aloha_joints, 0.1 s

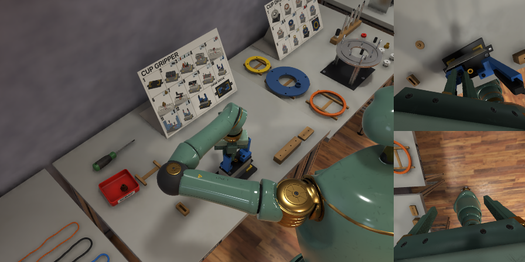R joints 143 84 -113 131 -119 129 -128, 330 -359 233, 0 0 -100, -77 -64 0, 110. L joints 103 67 -95 125 -123 107 12, 399 291 124, 0 0 -100, -20 -98 0, 15. Torso joints 305. Base. Camera -325 598 1184, 62 -17 -76, -26 -97 0
[1.791, 1.173, -1.662, 2.181, -2.154, 1.863, 0.213, 0.14, 2.494, 1.465, -1.973, 2.287, -2.074, 2.256, -2.240, 1.00, 0.305, 0.000, 0.000, 0.000]

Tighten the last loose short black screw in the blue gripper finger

[1.805, 1.178, -1.673, 2.188, -2.150, 1.853, 0.491, 0.14, 2.499, 1.465, -1.970, 2.287, -2.074, 2.263, -2.244, 1.00, 0.304, 0.000, 0.000, 0.000]
